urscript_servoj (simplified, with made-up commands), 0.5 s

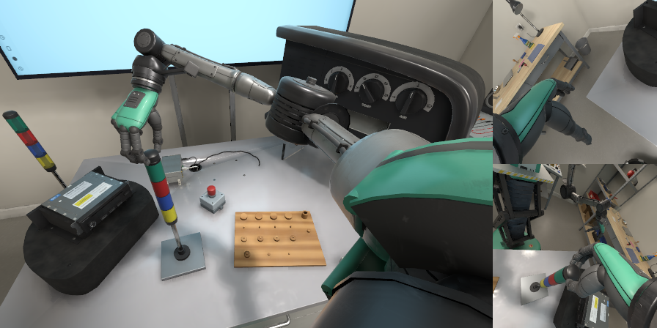R joints 85 34 -70 60 115 -101 -84, 515 -169 1196, -1 0 -100, -44 90 0, 29, tips 15 26 124, 24 70 125, 6 70 125, -10 43 56, -22 42 51. L joints 6 14 -5 119 -9 -96 39, 449 280 1018, -1 0 -100, -82 -57 1, 96, tips 15 12 123, 21 -106 124, 4 -106 125, -13 -107 122, -28 -104 102. Torso joints 414. Base. Head -42 38. Camera 68 -57 1486, 58 -53 -62, -67 -74 1
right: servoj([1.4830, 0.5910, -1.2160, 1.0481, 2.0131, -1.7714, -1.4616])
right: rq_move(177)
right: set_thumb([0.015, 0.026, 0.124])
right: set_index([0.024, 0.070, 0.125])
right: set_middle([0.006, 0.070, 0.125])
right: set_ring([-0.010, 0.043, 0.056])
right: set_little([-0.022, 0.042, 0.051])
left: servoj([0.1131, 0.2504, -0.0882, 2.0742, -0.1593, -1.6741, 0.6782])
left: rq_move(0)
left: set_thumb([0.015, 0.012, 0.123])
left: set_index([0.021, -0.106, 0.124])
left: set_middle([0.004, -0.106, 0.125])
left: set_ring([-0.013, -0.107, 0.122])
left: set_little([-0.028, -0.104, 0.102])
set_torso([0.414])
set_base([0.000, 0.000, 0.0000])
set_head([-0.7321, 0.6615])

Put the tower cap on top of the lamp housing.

right: servoj([1.4456, 0.7672, -1.2163, 1.3074, 1.9810, -1.5064, -1.0777])
right: rq_move(216)
right: set_thumb([0.015, 0.038, 0.122])
right: set_index([0.023, 0.063, 0.123])
right: set_middle([0.006, 0.064, 0.123])
right: set_ring([-0.010, 0.044, 0.055])
right: set_little([-0.021, 0.041, 0.052])
left: servoj([0.1122, 0.2495, -0.0916, 2.0772, -0.1629, -1.6762, 0.6800])
